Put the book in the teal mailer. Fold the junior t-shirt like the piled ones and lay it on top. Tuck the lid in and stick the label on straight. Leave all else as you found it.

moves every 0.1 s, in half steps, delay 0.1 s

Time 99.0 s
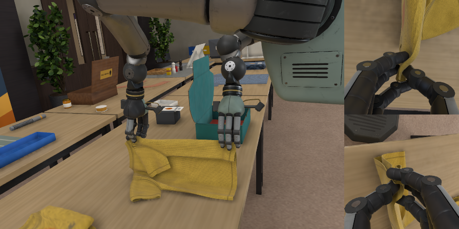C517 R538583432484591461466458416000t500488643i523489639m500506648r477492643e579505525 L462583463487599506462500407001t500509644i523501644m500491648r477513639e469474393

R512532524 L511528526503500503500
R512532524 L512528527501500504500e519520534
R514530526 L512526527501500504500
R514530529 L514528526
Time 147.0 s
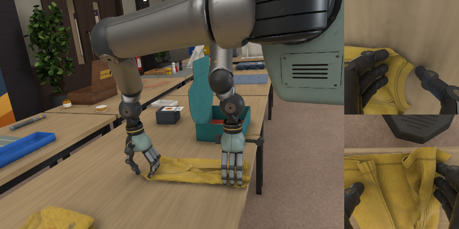C517 R543614445500600499468499405105t500434643i523555647m500557646r477558647e551501507 L467614458509600497405509531039t500529645i523472647m500472647r477472646e471499399

Rt500512503i500496501m500495501r500497501
Rt500516503i500494501m500494501r500495501
hold
Rt500509501r500497500
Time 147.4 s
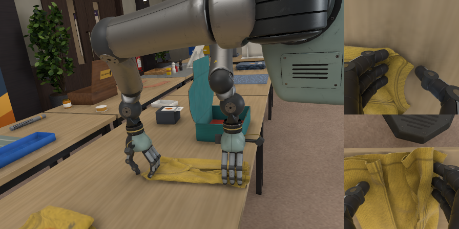C517 R543614445500600499468499405089t500444645i523551647m500551647r477554648e550500506 L467614458509600497405509531039t500529645i523472647m500472647r477472646e471499399

Rt500504500i500499499
Rt500502500
hold
R501496499t500506500i500498500m500497500r500497500
R501482499t500517499i500492500m500491499r500491499
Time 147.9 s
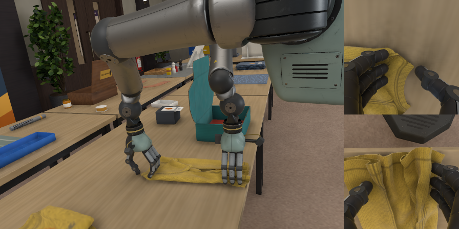C517 R543614445500600499468499405087t500446645i523549647m500550647r477552647e550500506 L467614458509600497405509531039t500529645i523472647m500472647r477472646e471499399

R503464500499498501500t500529497i500485500m500485499r500485499
R504442501t500528496i500484499m500484499r500485499e505450509
R507428502501496499500t500491500i500506500m500506500r500504500
R503420500503492500500i500511500
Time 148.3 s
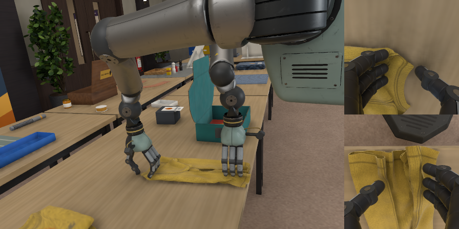C517 R544607445499600498469498405050t500469644i523536646m500537646r477539646e551494508 L467614458509600497405509531039t500529645i523472647m500472647r477472646e471499399

R500424500503492500500t500481501m500511500
R500438500501494499500
R503458500501496499500
R503478500
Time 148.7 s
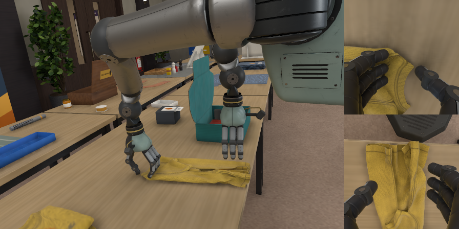C517 R544591445500600500474499404076t500453645i523547646m500547646r477547647e552482508 L467614458509600497405509531039t500529645i523472647m500472647r477472646e471499399

hold
hold
R501502496501500499500
R502512493504500499500
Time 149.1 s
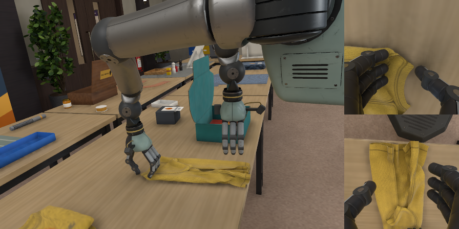C517 R544588446500600500474500403078t500451645i523547646m500547646r477547647e553479508 L467614458509600497405509531039t500529645i523472647m500472647r477472646e471499399

R499524487509502497500
R496540482513506496500
R495550477516508496500e442536431
R495554477516508496500
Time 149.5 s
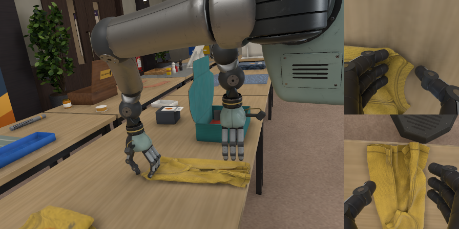C517 R544594443502600506473506404078t500451645i523547646m500547646r477547647e546483501 L467614458509600497405509531039t500529645i523472647m500472647r477472646e471499399

R496554482514506497500
R503546494
R508534506503502500500
R510518510
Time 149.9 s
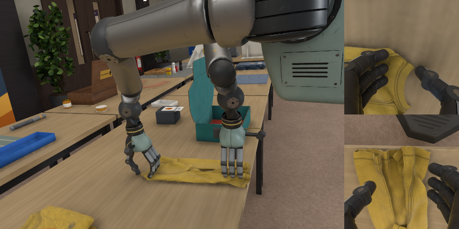C517 R543605440505599515469516406078t500451645i523547646m500547646r477548647e537492489 L466614458509600497405509531039t500529645i523472647m500472647r477472646e471499399

R510506510
R510500516
R514500520
R514502523
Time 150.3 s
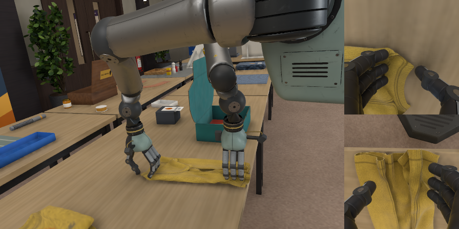C517 R544608443505599515468516407078t500451645i523547646m500547646r477548647e538494491 L467614458509600497405509531039t500529645i523472647m500472647r477472646e471499399

R512504524
R512510521
R512516513
R508516509
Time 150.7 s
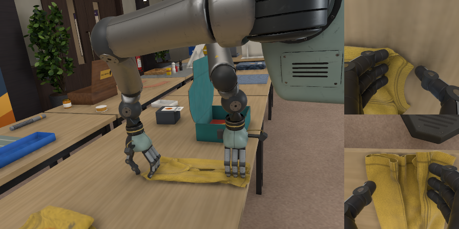C517 R547609448505599515468516407078t500451645i523547646m500547646r477548647e541495496 L467614458509600497405509531039t500529645i523472647m500472647r477472646e471499399

R506508506
R503492503
R501474501500498500500
R500456500e503458506 Le503502503
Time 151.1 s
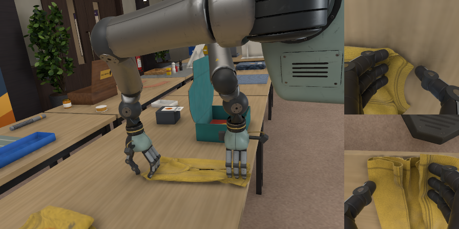C517 R548611450505599515468516407079t500451645i523547646m500548646r477548647e542496497 L466614458509600497405509531039t500529645i523472647m500472647r477472646e471499399

R500444500497494500500
R497442503493486501500
R493446507487478504500
R493448510484472504500
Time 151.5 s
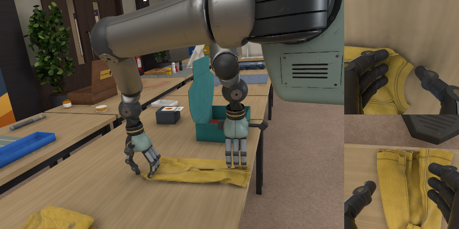C517 R547600450504599513474513404079t500451645i523547646m500548646r477548647e545486500 L466614458509600497405509531039t500529645i523472647m500472647r477472646e471499399

R493450510486472503500
R496460507487478501500
R497470506490484501500
R499484501
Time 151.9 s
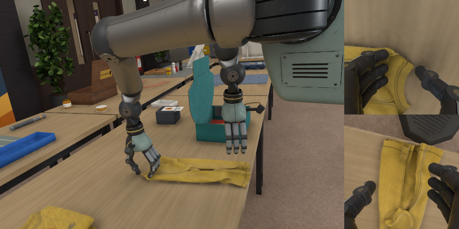C517 R545590452500600502492502400079t500451645i523547646m500548646r477548647e556477510 L467614459509600497405509531039t500529645i523472647m500472647r477472646e471499399

hold
hold
hold
R491500505499494501500t500503500i500498500m500498500r500498500
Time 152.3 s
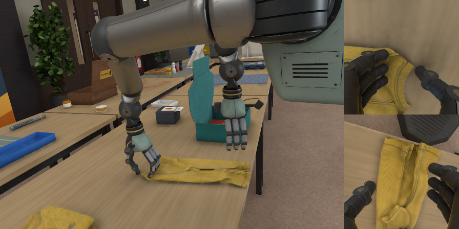C517 R545588452500600500496500400079t500451645i523547646m500548646r477548647e558476512 L467614458509600497405509531039t500529645i523472647m500472647r477472646e471499399

R480500514497486503500t500506500i500494500m500494500r500495500e517494512
R467498521496478504500t500509500i500491500m500491500r500492500
R457496525494472506500t500510500i500489500m500489500r500490500
R453496526493470507500t500511500i500489500m500489500r500489500
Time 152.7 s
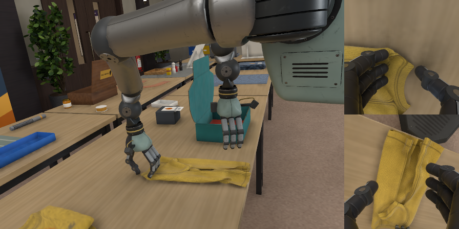C517 R541588455498600498505498400069t500456645i523542646m500543646r477544647e561475514 L467614458509600497405509531039t500529645i523472647m500472647r477472646e471499399

R453498529493470507500t500511500i500489500m500489500r500488500
R454500527494470508500t500503500i500498500m500498500r500498500
R454502527494470508500t500513497i500493499m500493499r500493499
R451502527493470507500t500502500i500498500m500498500r500498500e515502510
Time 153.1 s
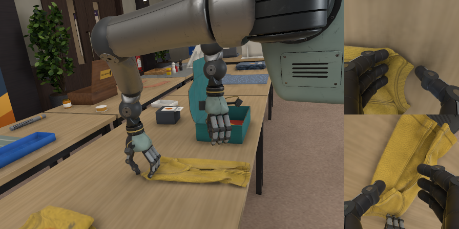C517 R530588461494600492528494404047t500467645i523531647m500531647r477532647e568475519 L467614458509600497405509531039t500529645i523472647m500472647r477472646e471499399

R450500526493470507500t500502500r500498500e510500504
R449498527493470507500t500511498i500493499m500493499r500493499e507500504
R451498530493470507500t500500501i500499500m500499500r500499500e507502504
R451498530494470508500t500503500i500498500m500498500r500498500e503500503
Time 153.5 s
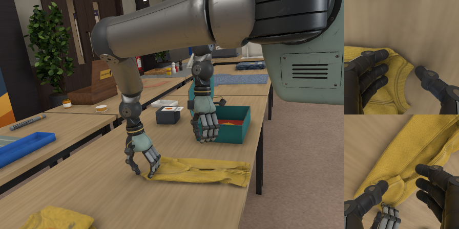C517 R519588468492599485549491413038t500472644i523527646m500528646r477529646e571475520 L467614458509600497405509531039t500529645i523472647m500472647r477472646e471499399

R450500529494470508500t500495502i500502501m500502501r500501501
R447504523496470507500t500496501
R446512519496470504500
R440518516499470504500i500501500
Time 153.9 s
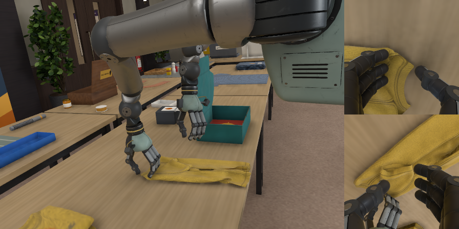C517 R508589474491597478568490427037t500472645i523527647m500527647r477528647e569476520 L467614459509600497405509531039t500529645i523472647m500472647r477472646e471499399

R433520514501468504500
R430520514500468503500e445532466
R432518516500470503500
R432520516501470504500
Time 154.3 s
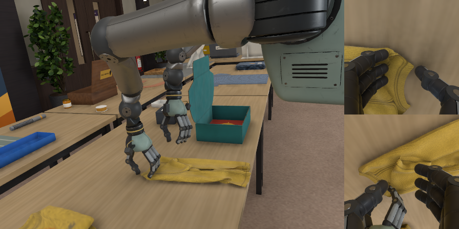C517 R494593478494597476583491445039t500471645i523528647m500528647r477528647e559481514 L467614458509600497405509531039t500529645i523472647m500472647r477472646e471499399

R433522514501468504500
R438528510500472503500e442548445
R446532507501480501500e450562445
R466534502501490501500e465558458
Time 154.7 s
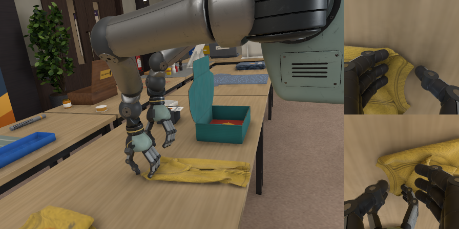C517 R479598481498597474594493465039t500471645i523528647m500528647r477528647e547488503 L467614458509600497405509531039t500529645i523472647m500472647r477472646e471499399

R486530500
R499518499
R501506499501500501500
hold
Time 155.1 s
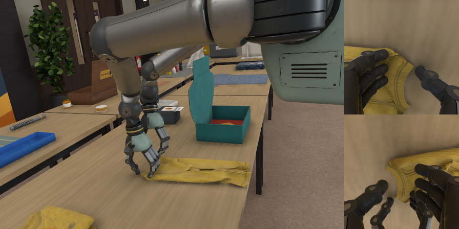C517 R474605482499597475595493470039t500471645i523528647m500528647r477528647e542496497 L466614458509600497405509531039t500529645i523472647m500472647r477472646e471499399

R503498500
hold
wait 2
R503496500
hold
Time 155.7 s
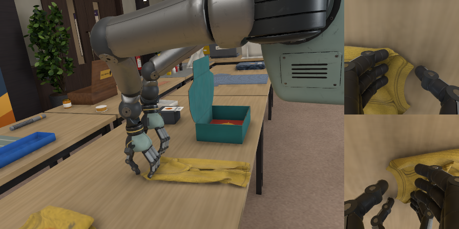C517 R474605482499597475595493470039t500471645i523528647m500528647r477528647e542496497 L466614458509600497405509531039t500529645i523472647m500472647r477472646e471499399

hold
hold
R501510499
R499522499
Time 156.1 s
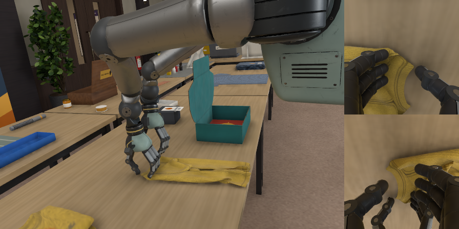C517 R474605482499597475595493470039t500471645i523528647m500528647r477528647e542496497 L467614458509600497405509531039t500529645i523472647m500472647r477472646e471499399

R497530500
R496528501
R499526501
R501522499e495534483
